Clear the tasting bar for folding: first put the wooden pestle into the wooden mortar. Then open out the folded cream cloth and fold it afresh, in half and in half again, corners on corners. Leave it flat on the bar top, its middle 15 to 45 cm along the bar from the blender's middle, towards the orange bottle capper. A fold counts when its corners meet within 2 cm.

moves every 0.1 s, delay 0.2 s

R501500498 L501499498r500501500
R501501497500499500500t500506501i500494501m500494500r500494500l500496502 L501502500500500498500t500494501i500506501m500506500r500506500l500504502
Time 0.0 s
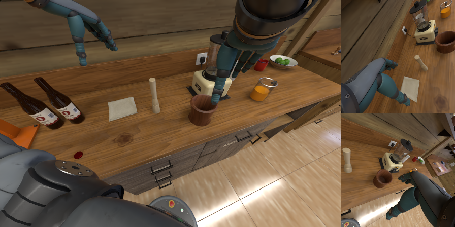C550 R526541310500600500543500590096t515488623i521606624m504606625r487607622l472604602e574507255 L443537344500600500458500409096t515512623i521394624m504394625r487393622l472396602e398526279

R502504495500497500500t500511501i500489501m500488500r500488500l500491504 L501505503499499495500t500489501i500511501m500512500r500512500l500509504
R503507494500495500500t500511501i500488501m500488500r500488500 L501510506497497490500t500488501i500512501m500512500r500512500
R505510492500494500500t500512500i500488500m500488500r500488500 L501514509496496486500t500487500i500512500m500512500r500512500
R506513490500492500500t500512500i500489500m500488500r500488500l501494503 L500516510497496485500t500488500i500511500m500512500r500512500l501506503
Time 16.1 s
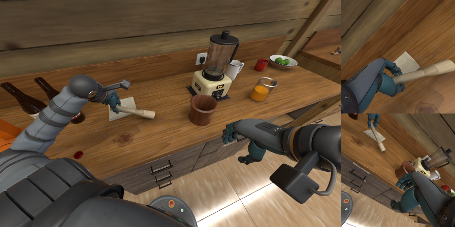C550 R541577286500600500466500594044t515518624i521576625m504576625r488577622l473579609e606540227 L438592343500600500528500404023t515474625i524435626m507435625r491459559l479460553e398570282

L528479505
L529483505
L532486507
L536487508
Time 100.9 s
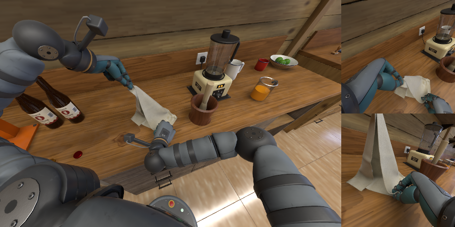C550 R483617327475584549548467581000t515539626i525549625m506551627r490540566l479539560e545562281 L460561339542591504508500400000t515461625i516448626m506455563r490457556l478458551e393549277

R502494500500499499500m499492496r500500497 L498499502501501501500
R504484502500498499500r500500497l501501497e509496500 L493498508502502501500
R507474505501497499500r500500497e518498498 L487497515504504501500
R511466507501496498500r500500497l500500498e522497497 L483497520505505502500
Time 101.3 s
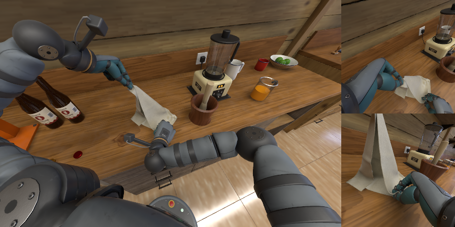C550 R484615327476584549547466581000t515539625i524549625m507550626r490540563l479539557e547561281 L459561341542591504507501400000t515461625i516448626m506455563r490457556l478458551e393549277

R512462508500496497500r500500497l500500498e522493497 L482496522505506502500
R512460509500496498500l500500498e517480499 L482495522506506502500
R511460510501496498500r500501497l500501498e516472499 L485494521506506502500
R511460510501496497500l500501498e514474498 L488493520506506502500
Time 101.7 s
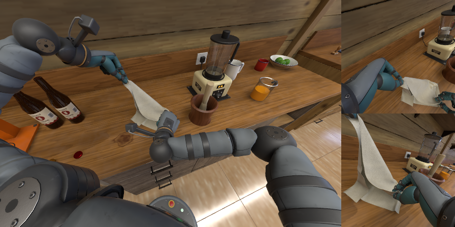C550 R488600331476585548542465584000t515539625i524549625m507550626r490540559l479540554e556557280 L451560350540591507499508400000t515461625i516448626m506455563r490457556l478458551e393549277

R511461511500496497500 L493491519506506501500
R511462512500496498500r499501499l500501499 L496490518506506502500
R511462513500496498500 L499489517506506502500
R510461513501496498500r499502499 L500489516506506502500
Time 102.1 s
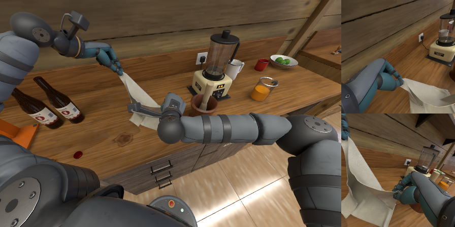C550 R493583336476585546535463586000t515539625i524549625m507550626r490541557l479541552e563545279 L446557360539592511489516402000t515461625i516448626m506455563r490457556l478458551e394548281

R510461513501496498500 L500488517506506502500
R510462513500496497500 L500488517507506502500
R512464517500496497500 L502488519507506501500
R513467521501496498500 L504488522506506501500
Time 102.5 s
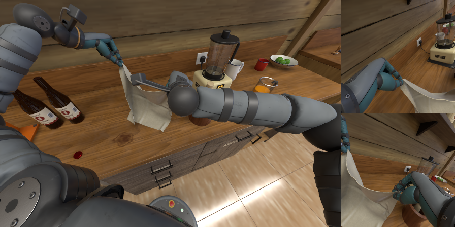C550 R497566342476586545528462588000t515539625i524549625m507551626r490543556l478542551e566536276 L446552368537592515479524405000t515461625i516448626m506455563r490457556l478458551e397547286

R514472525501496498500 L508489526506506502500
R516476529501495498500 L512490529506506502500
R516480532501495497500 L514490531506506502500
R517483533501496497500 L515489532506506502500
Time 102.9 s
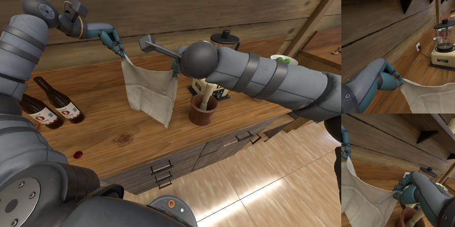C550 R502553353477587544521460590000t515539625i524549625m507551626r490543556l478542551e566531274 L448548380537591520470532410000t515461625i516448626m506455563r490457556l478458551e404545296

R516485533500496498500 L515489532506506502500e532489528
R516486533500496498500e477494506 L515490532507506502500e535486528
R515486531501497497500e472491505 L513490530506505502500e539485524
R514486526502497497500e470496507 L511492524505504501500
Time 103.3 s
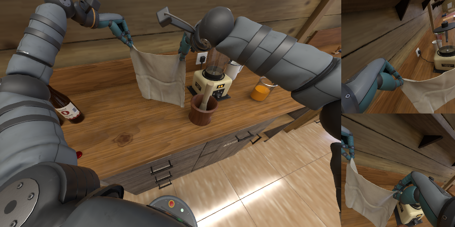C550 R510545370477588541512461591000t515539625i524549625m507551626r490543556l478542551e560529276 L455543396536590524459539418000t516461625i516448626m506455563r490457556l478458551e417541308

R510491516 L508495515504503501500
R505496505 L504498505
R501499498
hold
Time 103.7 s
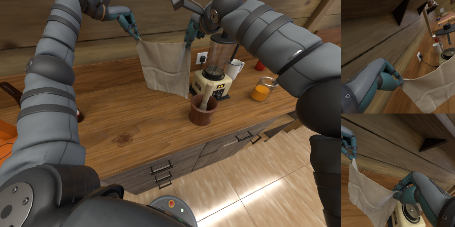C550 R514541379478588542508459591000t515539625i524549625m507551626r490543556l478542551e551527277 L458541405536589527454542422000t516461625i516448626m506455563r490457556l478458551e429535314

hold
R501500497500500500500
hold
L502500495
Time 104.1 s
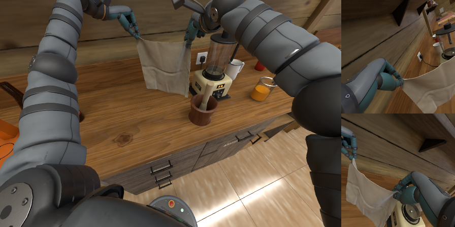C550 R514541379478588542508459591000t515539625i524549625m507551626r490543556l478542551e551527277 L458541405536589527454542422000t516461625i516448626m506455563r490457556l478458551e429536314

L502500494
hold
L500500496
hold
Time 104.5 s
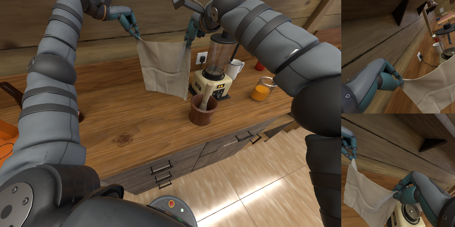C550 R514541379478588542508459591000t515539625i524549625m507551626r490543556l478542551e551527277 L458541404536589527454542422000t516461625i516448626m506455563r490457556l478458551e427536313

hold
hold
hold
hold
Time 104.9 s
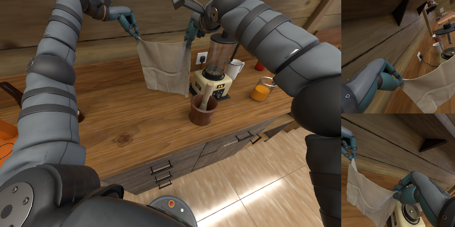C550 R514541379478588542508459591000t515539625i524549625m507551626r490543556l478542551e551527277 L458541404536589527455542422000t516461625i516448626m506455563r490457556l478458551e427536313

hold
hold
hold
hold
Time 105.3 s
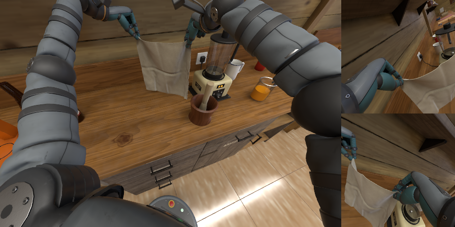C550 R514541379478588542508459591000t515539625i524549625m507551626r490543556l478542551e551527277 L458541404536589527455542422000t516461625i516448626m506455563r490457556l478458551e427536313

hold
hold
hold
hold
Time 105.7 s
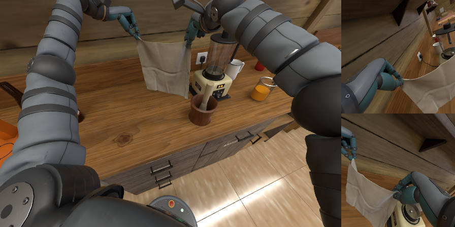C550 R514541379478588542508459591000t515539625i524549625m507551626r490543556l478542551e551527277 L458541404536589527455542422000t516461625i516448626m506455563r490457556l478458551e427536313

hold
hold
hold
hold
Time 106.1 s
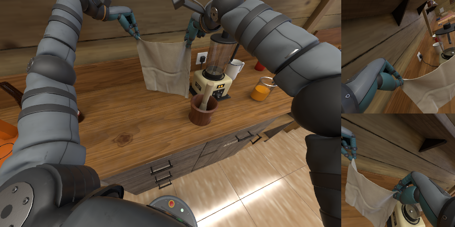C550 R514541379478588542508459591000t515539625i524549625m507551626r490543556l478542551e551527277 L458541404536589527455542422000t516461625i516448626m506455563r490457556l478458551e427536313

hold
hold
hold
hold
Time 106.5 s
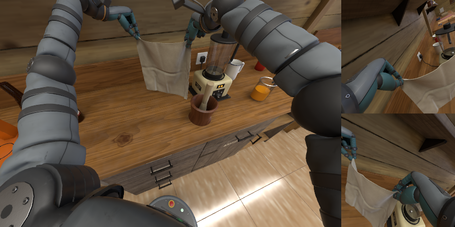C550 R514541379478588542508459591000t515539625i524549625m507551626r490543556l478542551e551527277 L458541404536589527455542422000t516461625i516448626m506455563r490457556l478458551e427536313

hold
hold
R498507490499500500500 L498506491499500500500
R495516482498501500500 L494514484
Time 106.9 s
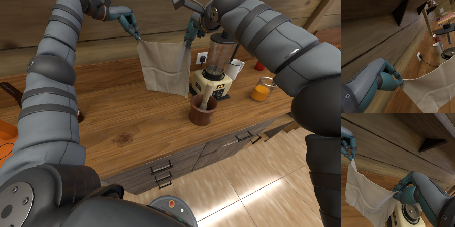C550 R514541379478588542508459591000t515539625i524549625m507551626r490543556l478542551e551527277 L458541404536589527455542422000t516461625i516448626m506455563r490457556l478458551e427536313

R493524476498502500500 L490520477498500500500
R491529472497502500500 L488524473497500501500
R491532472496502499500 L488527472497500501500
R491532473496502499500 L489529473496500500500
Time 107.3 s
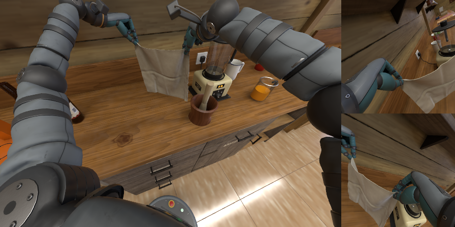C550 R511550370479589539510462592000t515539625i524549625m507551626r490543556l478542551e560528275 L454549396535590525454539420000t516461625i516448626m506455563r490457556l478458551e415544307

R490532474496502500500 L489531474496500500500
R490533475496502500500 L490532475497500501500
R491533476496503500500 L490532475497500501500
R490532476496503500500 L489532475497501501500
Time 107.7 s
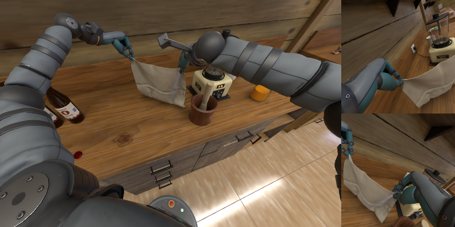C550 R506565359481592535513467594000t515539625i524549625m507551626r490543556l478542551e565530275 L449563385534592520454535418000t516461625i516448626m506455563r490457556l478458551e403549296

R490532476496502499500 L489532475497501501500
R489532475497502499500 L490533475496500500500
R490532475497502500500 L490532476496500500500
R490532476496502500500 L489532476497500501500
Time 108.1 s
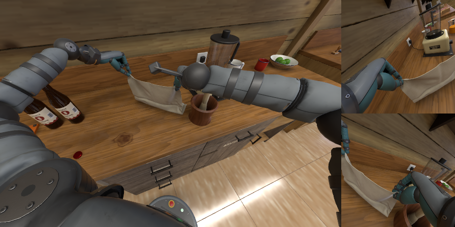C550 R503578351483593531516471594000t515539625i524549625m507551626r490543556l478542551e565535276 L445576376533593517454531417000t516461625i516448626m506455563r490457556l478458551e396549285

R490531476496502499500 L490531475497500501500
R489531475496502499500e492520506 L489531474496500501500e493500484
R489530474496502500500e493530506 L488531473496500501500
R489529474497502500500e494537505 L489529473497500501500
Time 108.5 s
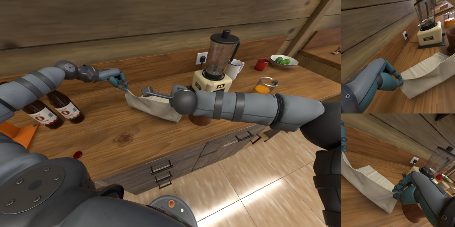C550 R498592340484595527519476595000t515539625i524549625m507551626r490543556l478542551e562541278 L440591366532594512454526415000t516461625i516448626m506455563r490457556l478458551e392547276

R489527474497502500500e492540503 L489529472497500501500e497501492
R489527473496502499500e489541501 L488529472497500501500e496498487
R489527474496502499500e488540498 L488528473497500500500
R488528474497502500500e487539496 L489528473497500500500
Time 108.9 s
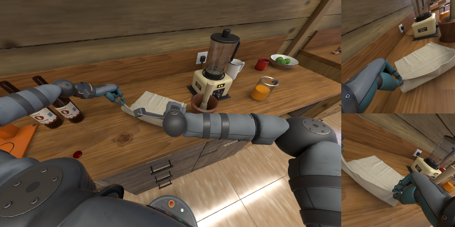C550 R493604329485596522523481596000t515539625i524549625m507551626r490543556l478542551e560558279 L434604354531595507454522414000t516461625i516448626m506455563r490457556l478458551e390546268

R490524478498502500500e488534494 L490524477497500501500
R493517483498502500500e490527494 L493518482
R497509490e494515496 L497510489
hold
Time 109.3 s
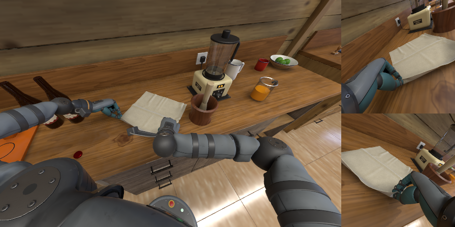C550 R488617319487597518526486596000t515539625i524549625m507551626r490543556l478542551e555573277 L429617343531595503454518413000t516461625i516448626m506455563r490457556l478458551e390547263

hold
hold
L500499499
hold
R500500496499500500500t501513496i498495499m498494497r500500501 L499499496499500501500t500487496i502511496m500500501r500500501l500500501
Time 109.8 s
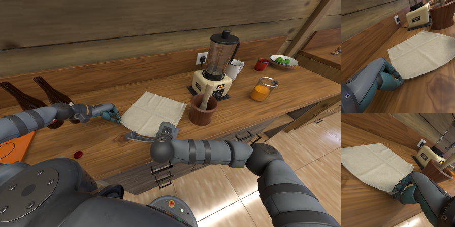C550 R488617318487597518526486596000t515539625i524549625m507551626r490543556l478542551e555574277 L429618342531595503454518413000t516461625i516448626m506455563r490457556l478458551e389548263

R498500492497500500500t501503498i500505501m499503499r500498503l501499503 L498499493497500503500t500498498i500501499m500501505r500501502l501501503
R496500489496500500500t500491499i501516502m499513499r500499505l501498507 L496500490496500504500t500509499i499488500m500500506r500502506l501502507
R495500489496500500500t500486499i500517500m500513498r500499505l500499505 L495500489496500504500t500513499i499485499m500502508r500502509l500502505
R495499488495500500500t500486500i500514500m500514500l500499503 L496499489496500504500t500514500i499485500m500500507
R496499488495500500500i499507499r500500502l500500502 L496499489496500504500t499507500i499492500m500501504l500500502
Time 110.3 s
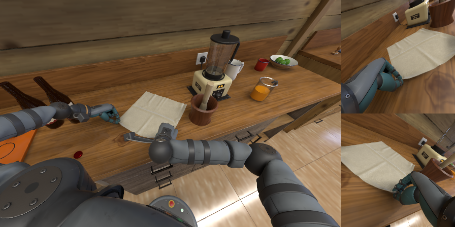C550 R486618315487598513526490596007t515536624i525558627m506558625r490541560l479540556e553574277 L427618339527596498453512412000t516464624i516443626m506456568r490459560l479460556e390545262

R497498489495500500500r500500502 L496498489496500504500i499498500m500500502
R497495490495500500500m500501500r500500502 L497494490496500505500
R499490496r500500502l501500501 L500489496497499504500l500500501
R503484505499500501500 L506483504
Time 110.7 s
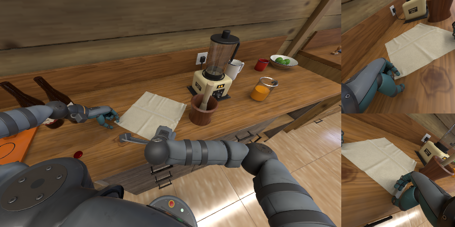C550 R485617310487599506526498596028t515526624i524568625m506568625r490541563l478540558e552574277 L425617335521598492453503412015t515474624i515432625m506457574r490460566l478460558e390541261

R508483517500501501500i500499500e505482505 L513483515499499500500
R512487529r500499501l500499501e507480505 L521487528
R515490537500501501500 L526491537500499500500
R516492540r500499501e507485502 L529492540501498500500
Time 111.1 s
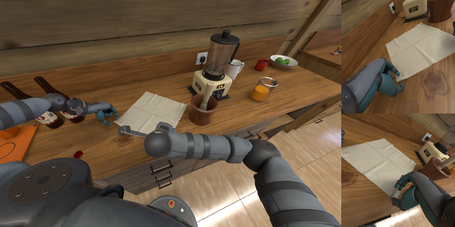C550 R486611315486599504527500596028t515525624i524568625m506568625r490541565l479540559e554568279 L428611340518598490454500411015t515474624i515432625m507457574r490460566l478460559e391540267

R517496540501501501500e504483503 L529495540
R517501541501502501500 L528501540500498500500
R516505538501502502500 L525505536500498500500
R513506531 L520505529
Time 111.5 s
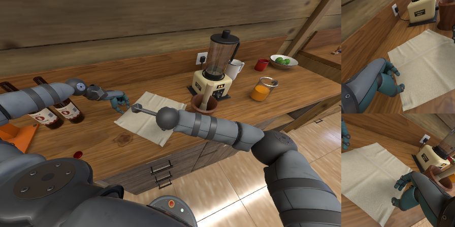C550 R493609333485599504528500596028t515525624i524567625m506568625r490540566l478539560e556562280 L440609357519598490456500410015t515474624i515432625m507457574r490460566l478460559e395548283

R509505519 L513504518501499500500
R504502507 L506501506
hold
hold
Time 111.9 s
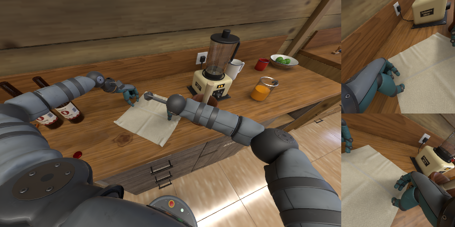C550 R498611345484599504529501596028t515525624i524567625m506568625r490540566l478539560e555562279 L448611368519598490457499410015t515474624i515432625m507457574r490460566l478460559e400554291

hold
hold
hold
R500499498 L500499500
R500499498
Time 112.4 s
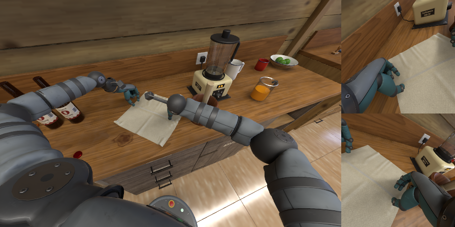C550 R498611345484599505529500596028t515525624i524567625m506568625r490540566l478539560e555562280 L448611369519598491458500409015t515474624i515432625m507457574r490460566l478460559e400554291

hold
hold
R495505500500501498500 L503505497501500501500
R489512501499502496500 L506512495501500502500
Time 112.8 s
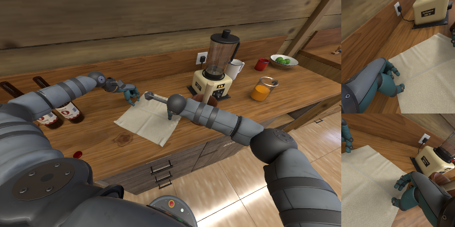C550 R498611345484599505530500596028t515525624i524567625m506568625r490540566l478539560e555562280 L448611369519598491457500410015t515474624i515432625m507457574r490460566l478460559e400554292

R488514501498502495500 L506514494501500502500
R492512500499502496500 L504512495501500502500
R497509499 L503509497
R500507499 L502507498
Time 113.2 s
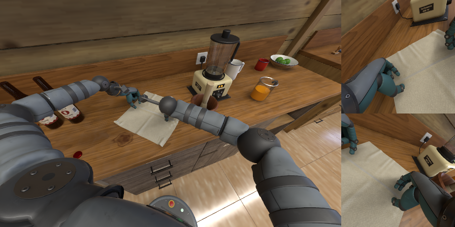C550 R493617346490599503533500595028t515525624i524567625m506568625r490540566l478539560e546563281 L450617367516598492457500410015t515474624i515432625m507457574r490460566l478460559e401555292

R501504499 L500504498
R500501498 L500501498
hold
hold
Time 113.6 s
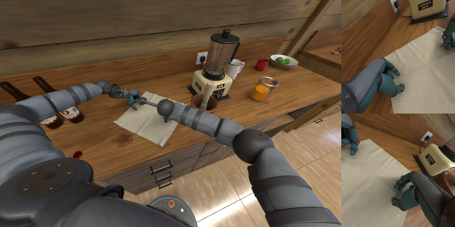C550 R493619346490599504533500595027t515525624i524567625m506568625r490540566l478539560e545564281 L450619368516598492457500410015t515474624i515432625m507457574r490460566l478460559e401555292

R500501498499500500500t500502500i500497500m500498500 L501500499499500501500t500498500i500503500
R501501499498500501500t500504500i500495500m500496500 L501501499t500496500i500505500
Ri500495500 Lt500496500
R501501498t500504500i500495500m500496501 Lt500496500i500505500
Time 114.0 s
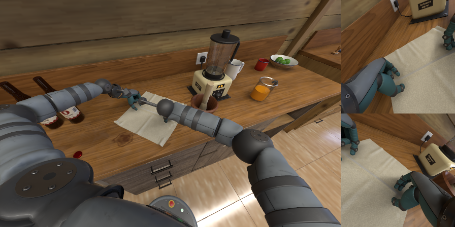C550 R493619346490599502533501595024t515527624i524565626m506566625r490540566l478539560e545564281 L450619368515598492457499410012t515472624i515434625m507457574r490460566l478460559e401556293

Rt500504500i500495500m500497501 L500501498499500500500t500496500i501505500
Ri500494500m500496501 Lt500496500i501505500
Rt500503501i500494500m500496501 Lt500496500i501505500
Rt500504500i500494499m500496500 Lt500496500i500505500
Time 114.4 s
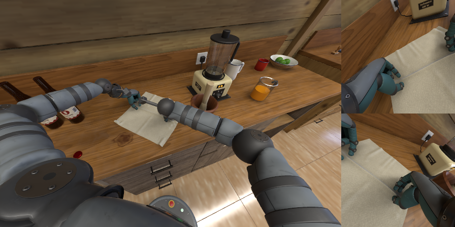C550 R493619346490599502533501595013t515532624i524559626m506561625r490540566l478539560e545564281 L449619368515598491458499409004t515468624i516440626m507457574r490460566l478460559e401556293

Rt500504500i500494500m500496501 Lt500496500i500505500
Rt500506500i500495500m500496501 Lt500496500i501505500
R500501498i500495500m500496501 Lt500496500i501506500
Rt500505500i500495499m500496501 Lt500496500i501506499
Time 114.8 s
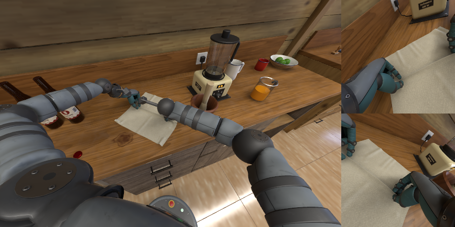C550 R493619346490599502533501595003t515536625i524552626m506555625r490540566l478539560e545564281 L449619368515598491458499409000t515463624i516445626m506457574r490460566l478460559e401556293

Rt499507499m500495500 Lt500495500i501506499
Rt499508499m500495500 Lt500494500
Rt500506499m500499500 L501501498t500493499i501506498
Rt500510497i498494498m500497498r500500499l501501499 Lt500493498i501507498
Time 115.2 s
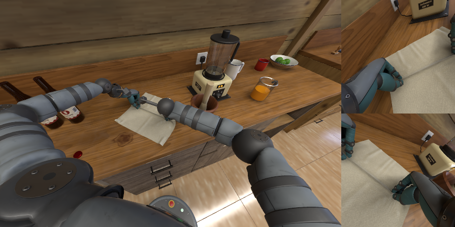C550 R493619347490599502533501595000t515538626i525550626m506551626r490540566l478539560e545564281 L449619368515598491458498409000t515462625i517447626m506457574r490460566l478460559e401556293

Rt501514495i497493497m499495497r500500497l501500497 Lt500489496i501511496m500500498r500500498l501500499
R501499498t501516494i496492497m499494497 L501498498t501485494i502515494m500500497r500500497l501499497
R500492498r500500497l501500497 L501492498m500500497
R501485498r500500497l501501497 L501484498m500500497r500500497l501500498
R501480497i498492497 L501479498m500500497r500500497l500500498
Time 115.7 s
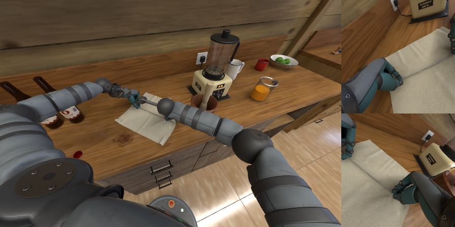C550 R493618346490599502533502595000t515538625i524549625m506551625r490540563l479539557e545563281 L450618368515598491457498410000t515461625i516447626m506457571r490460563l479460556e401555293

R501478497t501514495r500500497l500500498 L500478498m500500497l500500498
R500478498t501510497i499494498m500496499r500501497l500500498 L500478498m500500497r500500497l500500498
R500484499t501509497i498495498m500497499r500501498l500501498 L501483498m500500497l500499498
R500492498r500502499l500501499 Lm500500497r500499497l500499498
